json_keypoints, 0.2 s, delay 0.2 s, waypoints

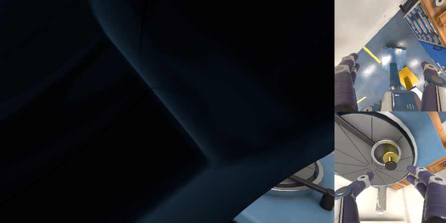R 592 -671 1155, 41 1 -91, 0 100 1, 68, tips 0 -43 146, 12 42 147, -12 42 147. L 533 109 1339, 0 0 -100, 1 -100 0, 126, tips 0 75 145, 12 -74 147, -12 -74 147. Camera 170 -451 1367, 93 3 -35, 3 -100 -1
{"right": {"points": [543.4, -671.7, 1264.3, 592.1, -715.0, 1154.2, 592.1, -626.8, 1154.9], "thumb": [0.0, -43.3, 145.6], "index": [11.5, 42.0, 146.6], "middle": [-11.5, 42.0, 146.6]}, "left": {"points": [533.1, 109.1, 1459.4, 533.5, 36.1, 1339.5, 532.3, 182.1, 1339.4], "thumb": [0.0, 75.1, 145.4], "index": [11.5, -74.1, 146.5], "middle": [-11.5, -74.1, 146.5]}}

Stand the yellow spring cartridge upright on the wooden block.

{"right": {"points": [546.5, -672.1, 1247.5, 594.9, -715.4, 1137.4, 595.0, -627.2, 1138.1], "thumb": [0.0, -43.7, 145.7], "index": [11.5, 42.1, 146.5], "middle": [-11.5, 42.1, 146.5]}, "left": {"points": [533.7, 108.9, 1459.8, 534.1, 35.8, 1339.8, 533.3, 181.9, 1339.7]}}
